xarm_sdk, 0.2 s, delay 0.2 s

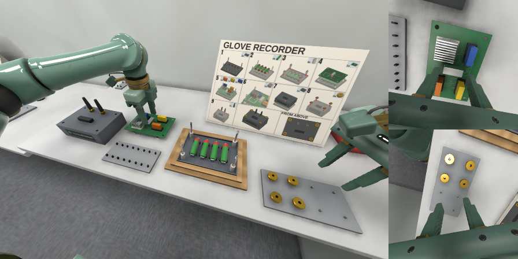R 430 -218 943, 0 0 -100, 87 50 0, 38. L 561 290 874, 0 0 -100, 100 -1 0, 51. Base. Camera 237 22 1183, 68 19 -70, 27 -96 0
right.set_servo_cartesian([429.6, -218.2, 943.1, 180.0, 0.0, 120.0])
right.set_gripper_position(294)
left.set_servo_cartesian([561.3, 290.5, 874.4, -179.8, 0.2, 89.5])
left.set_gripper_position(398)
base.move(0.0, 0.0, 0.0)

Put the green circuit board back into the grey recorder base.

left.set_servo_cartesian([561.9, 291.1, 858.0, -179.7, 0.2, 90.0])
left.set_gripper_position(421)
base.move(0.2, -0.2, 0.0)
